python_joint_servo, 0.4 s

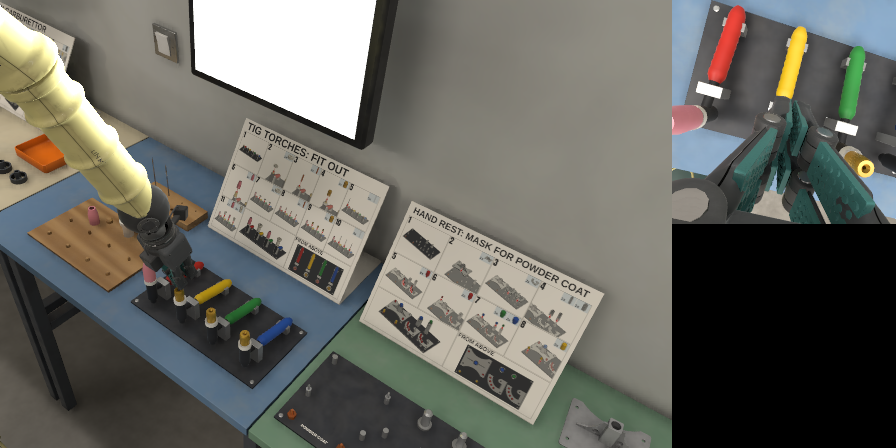R joints 160 8 -13 135 18 -7 -32, 579 -338 145, 31 0 -95, 0 -100 0, 2. Torso joints 622. Base. Camera 21 -1010 1026, 66 39 -64, 57 -81 10
arm.servo_j([2.785, 0.133, -0.223, 2.348, 0.308, -0.119, -0.563])
arm.gripper.move(0.002)
torso.move(0.622)
base.move(0.000, 0.000, 0.000)

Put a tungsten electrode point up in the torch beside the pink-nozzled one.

arm.servo_j([2.785, 0.133, -0.222, 2.349, 0.309, -0.118, -0.563])
arm.gripper.move(0.022)
